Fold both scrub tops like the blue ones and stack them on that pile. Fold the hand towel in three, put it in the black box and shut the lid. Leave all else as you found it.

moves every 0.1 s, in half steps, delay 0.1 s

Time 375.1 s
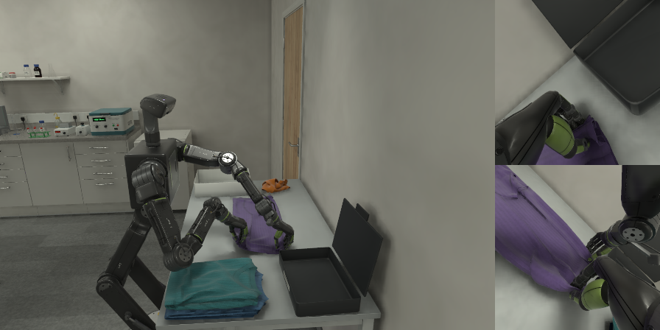C517 R486696604506600502597494524002t516537625i522552626m506554626r488547622l472549609e432671529 L539708603495600500400495497021t515486624i521450626m504450626r487451622l472450609e474619653

L494502503t502470494i499510495m501506496
Lt504457487i498516492m501509495
Lt505459485i498518491m501510495
Lt505463485i497518491m501510495
Lt505464485i497520490
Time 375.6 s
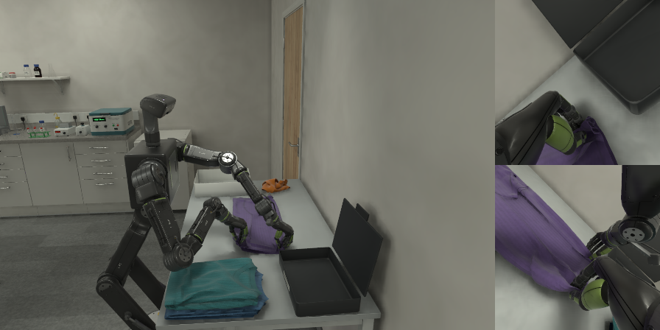C517 R486696604506600502597494524002t516537625i521552626m506554626r488547622l472549609e432671529 L539708603495600499400495497003t514472623i521454624m505454624r487453622l472451609e474619653

Lt506462483
Lt506461483
L499498504
L499490504500504500500
L500480508501506499500e505494521
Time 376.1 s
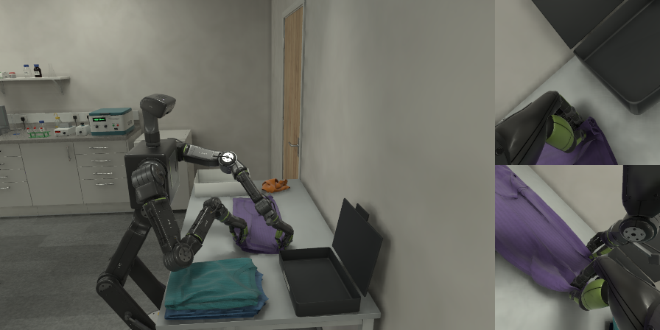C517 R486696604506600502597494524002t516537625i521552626m506554626r488547622l472549609e432671529 L539707603495600500400495498002t514470624i521454624m503454625r487453622l472451609e474618654

L500468511500506497500t506461482e508490532
L497460511499508499500e509486537
L496458510499508499500e508490538
L496466507501506499500e504494528
L497474506500506500500e502496521
